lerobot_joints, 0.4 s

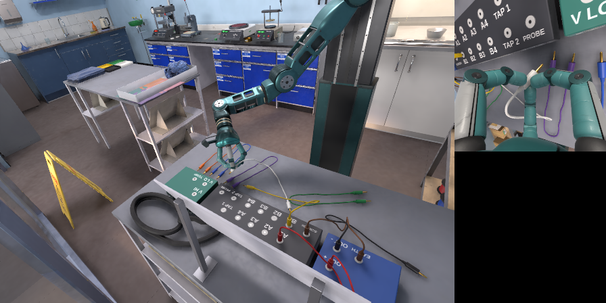R joints 44 36 44 71 -84 87, 547 -204 924, 32 39 -86, -68 -54 -50, 8, tips 0 -14 136, 8 5 135, -12 7 137. Torso joints 791. Base. Camera 1043 224 1503, -59 -54 -60, -59 79 -12
{"j1.pos": 44.0, "j2.pos": 35.6, "j3.pos": 44.3, "j4.pos": 70.7, "j5.pos": -84.2, "j6.pos": 86.6, "grip.pos": 6, "thumb_x.pos": 0.0, "thumb_y.pos": -14.4, "thumb_z.pos": 136.4, "index_x.pos": 8.3, "index_y.pos": 4.8, "index_z.pos": 134.5, "middle_x.pos": -11.6, "middle_y.pos": 6.7, "middle_z.pos": 136.9, "t1.pos": 790.6, "forward.pos": 0.0, "left.pos": 0.0, "turn_left.pos": 0.0}

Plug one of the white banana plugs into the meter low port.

{"j1.pos": 44.0, "j2.pos": 33.8, "j3.pos": 54.0, "j4.pos": 70.1, "j5.pos": -86.9, "j6.pos": 94.0, "grip.pos": 0, "thumb_x.pos": 0.0, "thumb_y.pos": -12.4, "thumb_z.pos": 135.3, "index_x.pos": 8.2, "index_y.pos": 4.8, "index_z.pos": 134.7, "middle_x.pos": -7.9, "middle_y.pos": 4.7, "middle_z.pos": 134.0, "t1.pos": 763.5, "forward.pos": -0.1, "left.pos": 0.0, "turn_left.pos": 0.0}
